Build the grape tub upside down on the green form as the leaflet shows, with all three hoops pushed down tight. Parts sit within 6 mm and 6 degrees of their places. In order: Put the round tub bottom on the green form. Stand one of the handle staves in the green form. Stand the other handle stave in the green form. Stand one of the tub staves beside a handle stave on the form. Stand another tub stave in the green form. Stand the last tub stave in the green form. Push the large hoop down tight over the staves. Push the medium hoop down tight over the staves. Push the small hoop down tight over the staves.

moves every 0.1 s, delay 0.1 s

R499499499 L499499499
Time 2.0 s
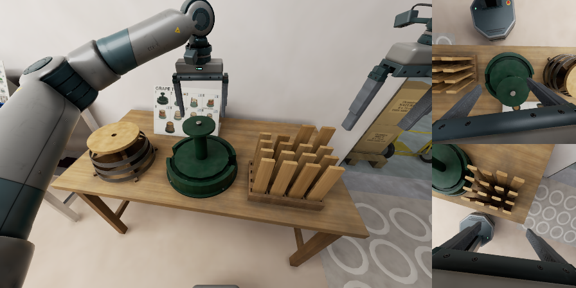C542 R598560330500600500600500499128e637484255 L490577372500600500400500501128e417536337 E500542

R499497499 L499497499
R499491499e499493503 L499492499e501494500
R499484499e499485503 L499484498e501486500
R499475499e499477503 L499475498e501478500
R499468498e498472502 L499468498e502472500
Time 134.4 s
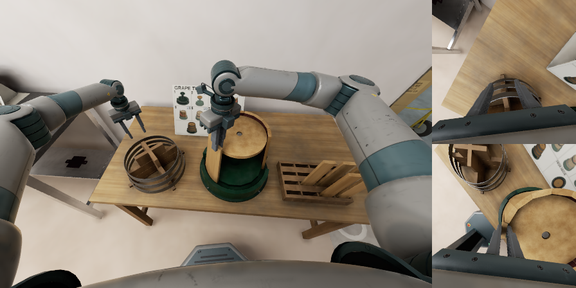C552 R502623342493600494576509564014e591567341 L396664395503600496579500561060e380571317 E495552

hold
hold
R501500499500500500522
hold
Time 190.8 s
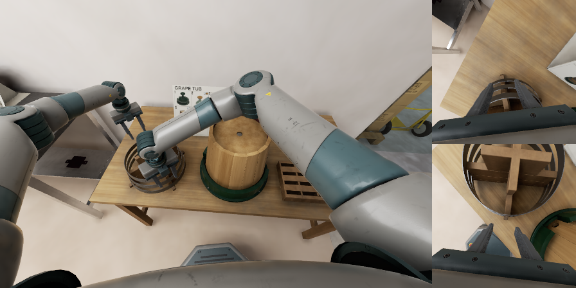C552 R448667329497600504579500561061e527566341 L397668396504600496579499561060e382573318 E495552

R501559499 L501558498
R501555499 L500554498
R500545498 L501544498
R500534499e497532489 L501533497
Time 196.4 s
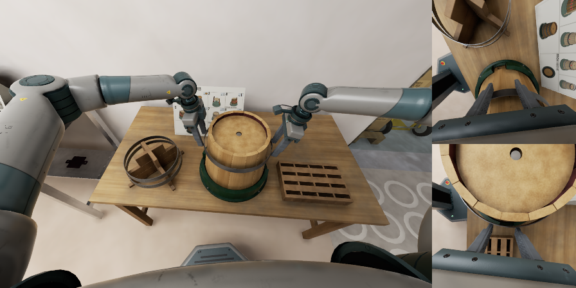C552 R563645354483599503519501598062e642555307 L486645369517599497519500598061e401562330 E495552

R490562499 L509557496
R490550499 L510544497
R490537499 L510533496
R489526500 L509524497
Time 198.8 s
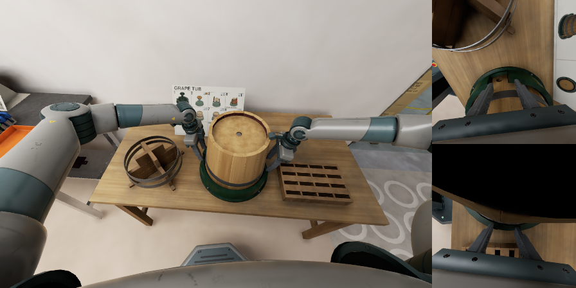C552 R565672353480598504519500598061e641568307 L484670369519598496518500598060e402577328 E495552

R501424498e510467492 L499428500
R500419498e509463493 L500424500
R500418499 L500423499e496455504
R500418499 L499423499
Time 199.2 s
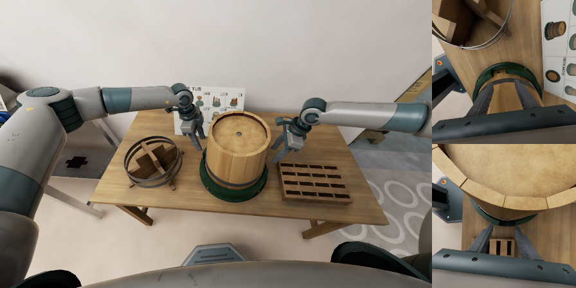C552 R566650353480598505519499598061e645558303 L483649369520598497518500598060e398565329 E495552

R500420499 L499423498
R499424498 L499426498500501500500
R493435496499501500500 L494437499500502500500
R485448493499503499500 L486449502500503501500
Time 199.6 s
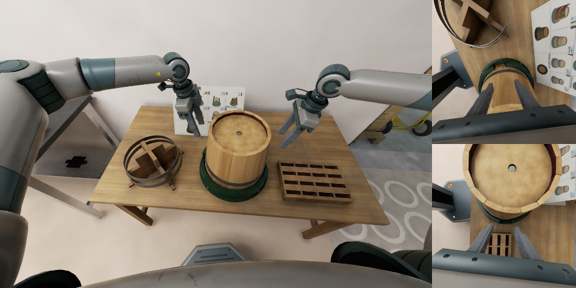C552 R566624354480598505519499598061e647547300 L483624369520598497518500598060e397550329 E495552

R465466489499507498500e480480524 L470467509500507502500
R444480484499511497500e467481539 L453481515500511503500
R423491478499515496500e449481555 L437491521501515504500
R409496475498517495500e433480565 L426496524501518504500
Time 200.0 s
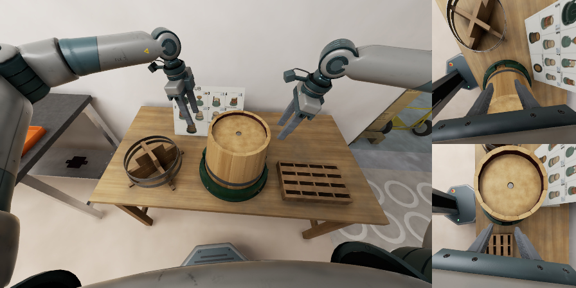C552 R557611351482598505525500597061e642541306 L476612372517598496525500597060e393543327 E495552

R400498473498519495500e413480571 L422497525502520504500
R396498472498520496500e400480568 L421497524502520505500
R394498472498520496500 L423497523503520505500
R393499473497521497500 L424498523503520505500
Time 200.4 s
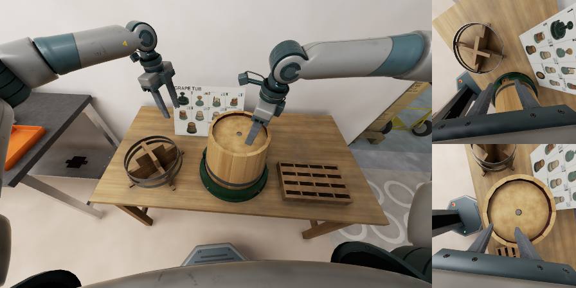C552 R528610344489599506544500590061e619534327 L453611380513599494544500590060e385543322 E495552

R392502474497520497500 L426502521503520505500
R393508475497520497500e377497530 L428508519503519505500
R399520478498517498500 L433521517503517504500
R408534482499515499500 L439534514503515503500
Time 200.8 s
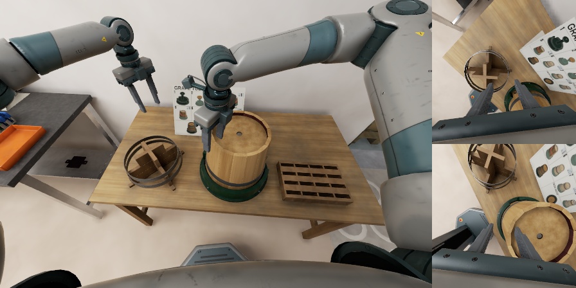C552 R494611336495600505563500578061e581530342 L430611388507600495562500578060e379544319 E495552

R419547487499513500500 L446548511502513502500
R429557490500511501500 L452558508501511501500
R436562492500509502500e432546496 L456563506501509501500
R441565493501508502500e437548492 L459565505501508501500
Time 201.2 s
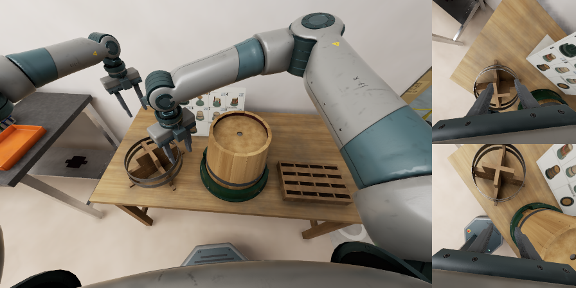C552 R467624332498600504574499567061e550538345 L412625392504600496574500567060e376551316 E495552

R452566495501506502500e448548490 L467564502501506501500e503524500
R465566497501505501500e461548490 L477563500501505501500e508533503
R480562499e477544492 L488559499
R491556501 L495553498
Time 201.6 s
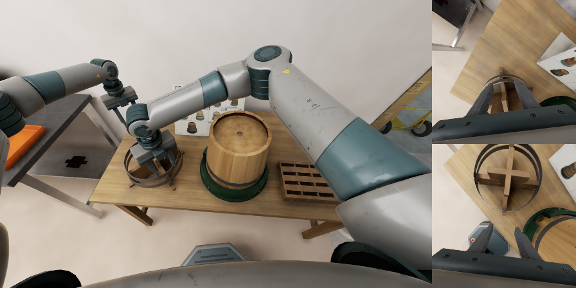C552 R450644330498600504579499562061e532552343 L400646394504600496579500562060e376560316 E495552

R498545502 L500543498
R501533501 L501531498
R501519500 L501518499
hold
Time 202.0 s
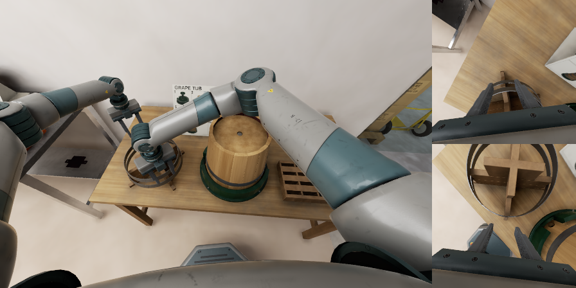C552 R447660330498600504580500560061e527563341 L399661393503600496580500560060e378569316 E495552

R501503499
hold
hold
hold
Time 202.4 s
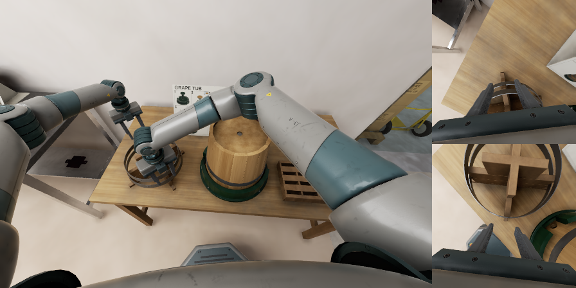C552 R447663330497600504580500560061e527565340 L398663393503600496580500561060e379570316 E495552

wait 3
R501514500 L502512499
R500530501 L502526499
R500543501e494530492 L502540499
R500547501e494531491 L501545499
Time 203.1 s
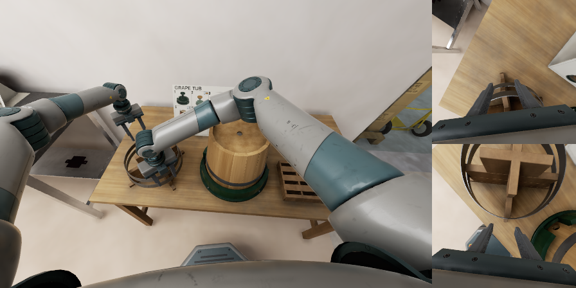C552 R447668331497600504580500561061e527568340 L398668394503600496580500561060e380572317 E495552

R501541500 L501540499500500500500
R501533499 L501532497
R498520502 L504519495
R496510506 L507509491
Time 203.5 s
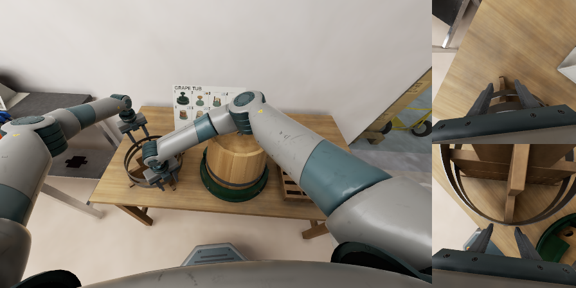C552 R447681331497600504580500560061e525577337 L399681393503600496579500561060e385580318 E495552

R493503509 L509503488
R492497511 L510498487
R494485508 L507485490
R495470508501500501500 L509471491
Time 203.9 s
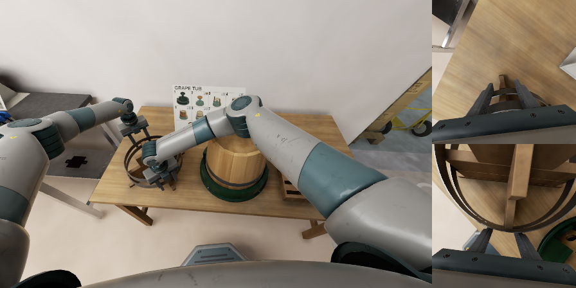C552 R445683332498600503579500561061e523579336 L400683391502600497580500561060e383581316 E495552

R495450507e503467509 L509453492
R496435507e505458511 L509439492
R497426507e509450512 L510430492
R501422507e512450511 L513426492497499497500
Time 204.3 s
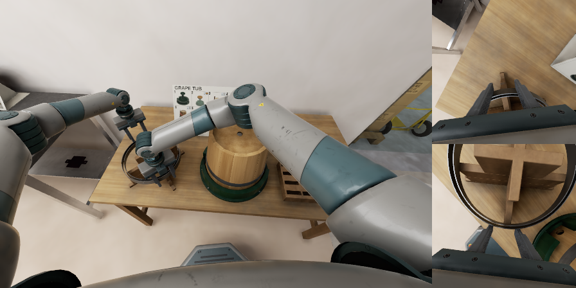C552 R445669332499600502579499561061e524572338 L400668391501600499580500561060e378574314 E495552

R513421509503498503500e524448513 L523424491497497497500
R527419510503496503500e539446515 L534422489496495497500
R541419511503494504500e553445515 L544422487496494497500e502477505
R550419512503493504500e562445512 L551422486496492496500e508465509
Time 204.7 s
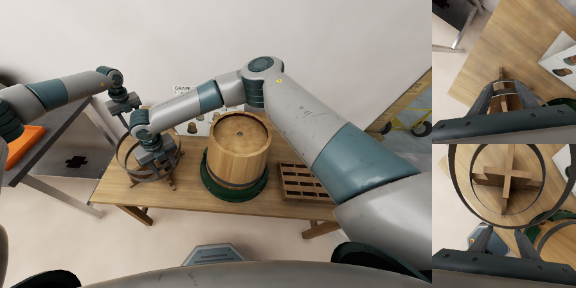C552 R451646333499600502578499563061e531556342 L405645391501600499578500563061e374562314 E495552

R556421513504491504500e569447508 L555425484496491496500
R561424515504490504500e575449503 L559427483496490496500
R571433517503488504500 L566438480496488495500
R582446519503486504500 L573451479496486495500
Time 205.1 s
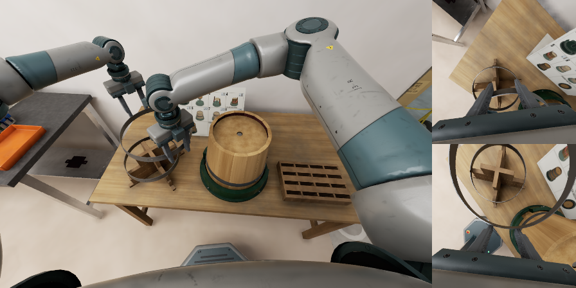C552 R470622335497600503571499570061e551538345 L418621388502600498571500570061e374549315 E495552

R591464522503484504500 L581468476496483495500
R597479524503482504500e612495479 L586482474496481495500
R599490524503481504500 L590491473496480495500
R600495524503480504500 L592496471497480495500
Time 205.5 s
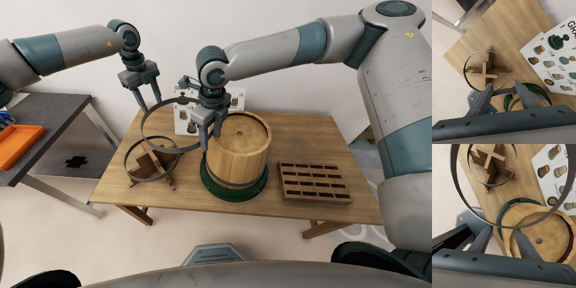C552 R500612341495600503557500582061e583531342 L439612383504600498557499582061e380543319 E495552

R598496524503480504500 L594498470497480495500
R596497524503481504500e594514449 L594498470497480495500
R589497523502482504500e581512448 L591498472498481495500
R581497522502483504500 L586499474498482495500
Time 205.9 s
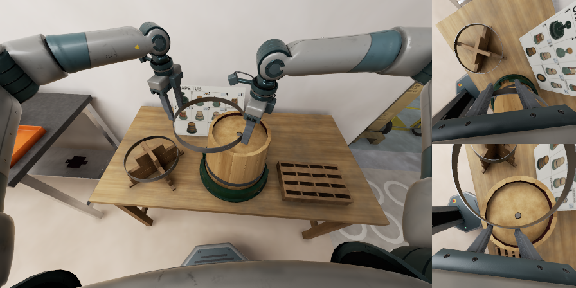C552 R533612348493600502537501593062e616535329 L464612376505600498537500593061e391542325 E495552

R567498519502485504500 L576499477498485494500
R552500516502488503500 L564500481499487494500e536501514
R532505510502492503500 L548504485e527503510
R515509506502495503500 L533508489499494495500
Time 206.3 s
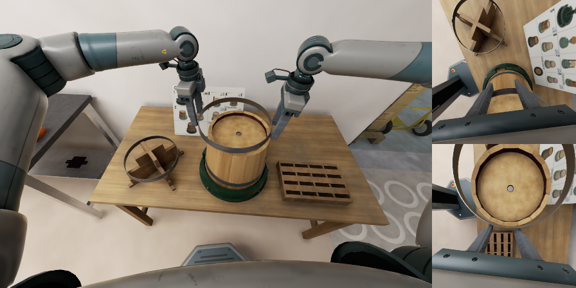C552 R556613354492600501522501598062e635538314 L484613370506600499522500598061e403541331 E495552

R502508503 L521508492499497495500
L515504494
hold
hold
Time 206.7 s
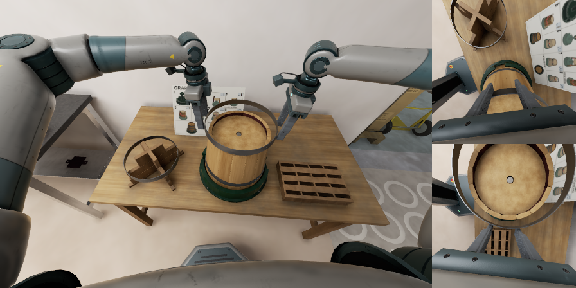C552 R561615355492600501519501598062e639541310 L488615369506600499519500598061e407541332 E495552

hold
hold
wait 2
R489511499 L509511495
R488526499 L508526494
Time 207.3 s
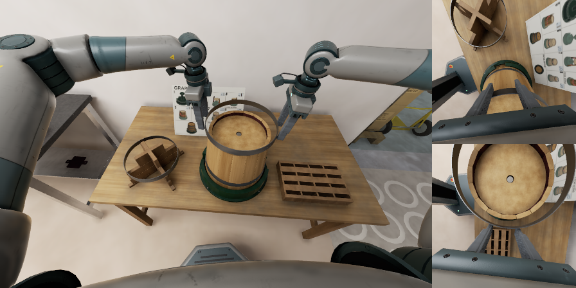C552 R561616355492600501519501598062e639541310 L488616369507600499519500598061e407541332 E495552

R488547499e497522506 L508547494
R488560500502500503500e495527508 L509561495
R489565500504500503500e495530507 L509567496502500496500e505532502
R490563500506500502500 L510564496504500495500e501542499
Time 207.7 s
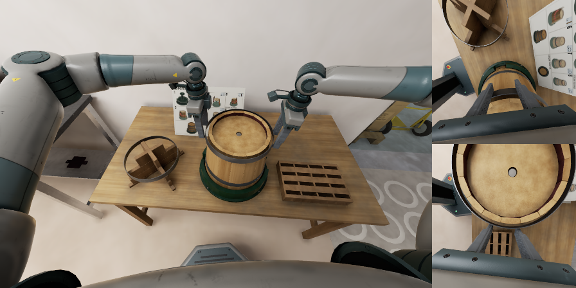C552 R561631354493600501519501598062e638546312 L488631368507600499519500598061e407549333 E495552

R490552499507500502500 L510552496505500495500
R490540499507500503500 L510540495505500495500
R489528500 L510529496
R490521500 L510521497
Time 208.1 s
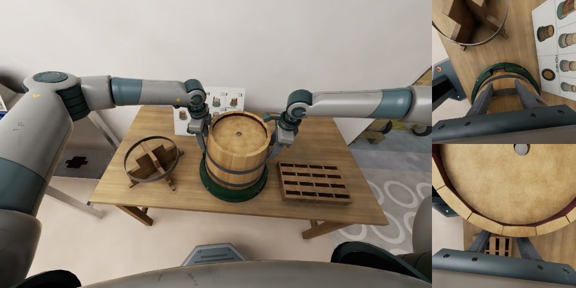C552 R561649354494600506519495598062e637555313 L488648368508600504519494598061e407560332 E495552

R490513501 L510514497
R490507501502500503500
L510503497
L510501497
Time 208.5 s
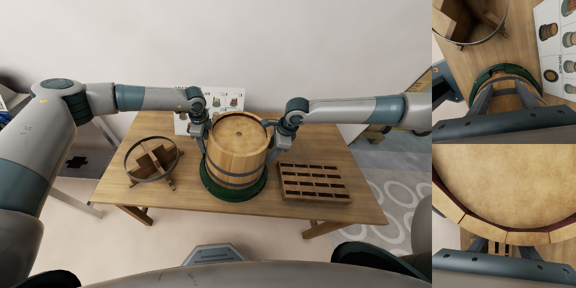C552 R561654354493600507519494598062e637558313 L488653368508600505519494598062e407564332 E495552

hold
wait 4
R494498500 L506499498
R499497499501499503500 L501498498
R503497499 L497497499
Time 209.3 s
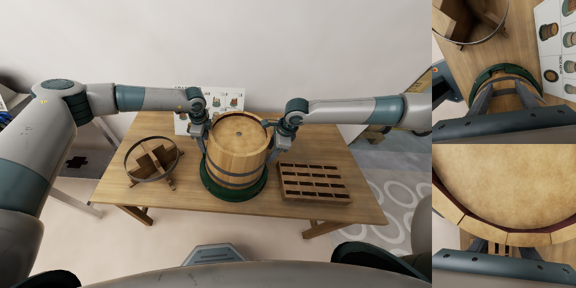C552 R561654355493599508519494598062e637559313 L488653368509600505519494598062e407564332 E495552

R507494498 L492494500
R509481497 L491481500
R507465497 L492466500
R504446498499500501500 L496446500499500500500
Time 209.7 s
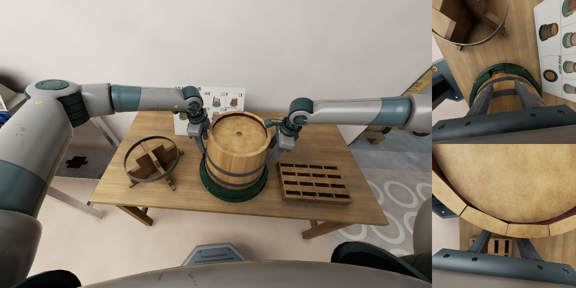C552 R562652354491599508518493598061e639558310 L486652368511599505519493598060e404563331 E495552

R501432499497500501500e505468495 L498432499497500500500e499478502
R501424499496500501500 L499424499496500501500
R500422498495500500500e501477498 L498423498495500501500e503453501
R496430496495501500500e497469501 L494430500496501501500e503450500
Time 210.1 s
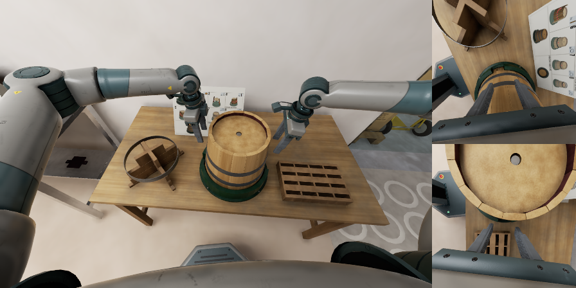C552 R564633354490599507518495598061e642549307 L486633369511599503518495598060e402555331 E495552

R488442493496503500500 L488442503496503501500e501457498
R469460489497507500500 L472461508497506501500e490476494
R446477484498511499500 L455477514499511501500e478491490
R423488480499515498500 L436489520500515501500e468500486
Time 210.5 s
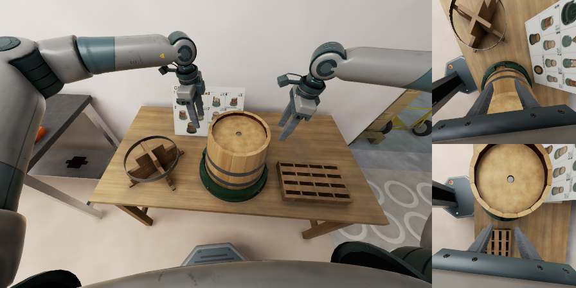C552 R560613353490599503522499598061e640540308 L482613370510600498521499598060e401541330 E495552

R406494477499518498500 L424495523500518501500
R396496474499520498500 L418498525501520502500
R392498472499521499500e402485559 L418499525501521502500
R389498471499521499500e392484553 L419499524501521502500
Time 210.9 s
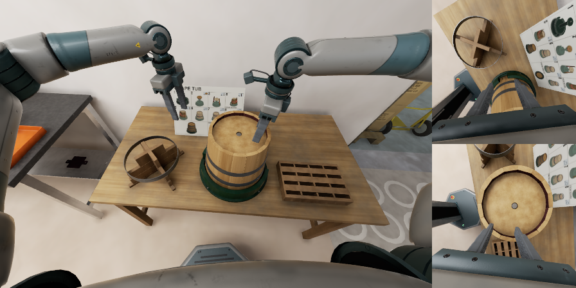C552 R534611347493600504539500592061e621534325 L461611377508600497538500592060e390541325 E495552

R388499472499521499500 L420500522501521502500
R388503474499521499500 L422504520502521502500
R390510476499520500500 L424511518502520502500
R398525479499518500500e389513515 L431525515501518502500
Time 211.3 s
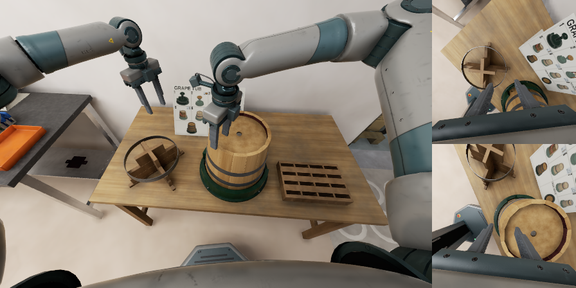C552 R499611339496600504559499581061e586529341 L436611385506600496559500581060e381542320 E495552

R408540483500515501500 L438539512501515502500
R420554488500512501500 L446552509501512501500
R429563491501510502500 L451561506501510501500
R436568493501509502500 L455566505501509501500
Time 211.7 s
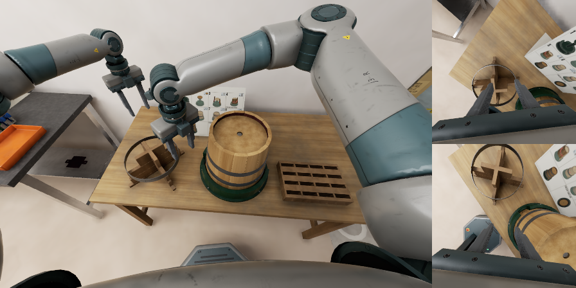C552 R469621334498600503572499569061e552535345 L416622390504600496572500569060e376549316 E495552

R443569494501508502500 L460568503501508501500
R457566496501506501500e452549489 L470564502501506501500
R472560498501504501500e466543490 L482558500
R486548500e482534493 L492545499
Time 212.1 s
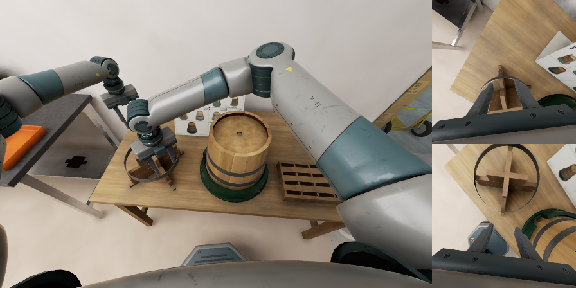C552 R450643331498600503578500562061e532551343 L402643392504600495578500562060e375560314 E495552

R496536502e492525496 L499533499
R500521502e498516498 L501518499
L501509499
hold
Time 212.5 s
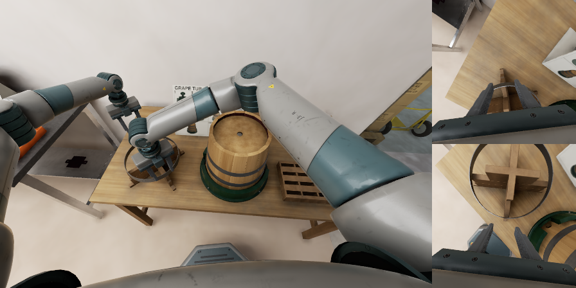C552 R446656332497600504580500561061e527560341 L400656392503600496579500561060e376567315 E495552

hold
hold
hold
hold
hold
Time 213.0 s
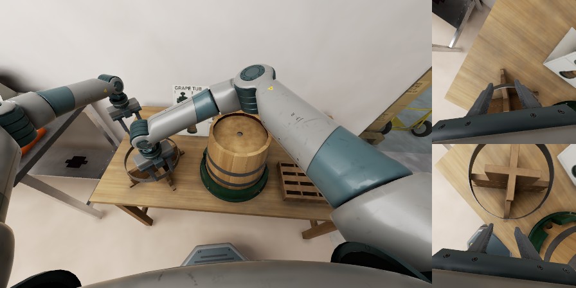C552 R446657332497600504579500561061e527560341 L400657392503600496579500561060e376567315 E495552

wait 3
R501512499 L501511498500501500500
R501524500 L502523498
R501534500 L502533498
R500535501 L501535498
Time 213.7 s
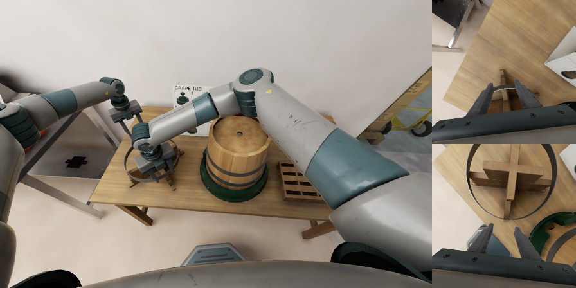C552 R446662332497600504579500561061e527563341 L400661392503600496580500561060e377569315 E495552

R500531499 L501531499
R500524500 L501525498
R498515502 L503515495
R495507506 L506507492
